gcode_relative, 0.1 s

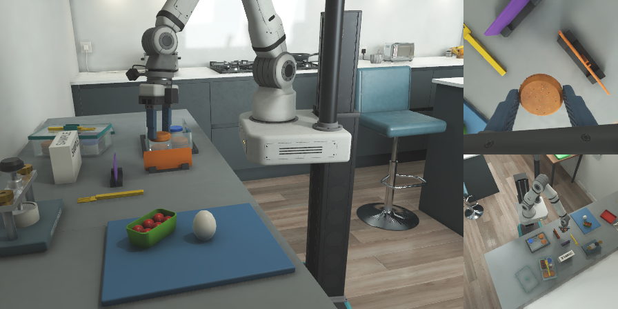R 407 298 125, 6 14 -99, -44 -88 -15, 55. Base. Camera 291 1267 383, -7 -95 -32, -100 7 -2

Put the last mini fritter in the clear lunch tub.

G91 G1 X2.5 Y-19.9 Z0.8 A0.0 B0.0 C0.0 S52.6
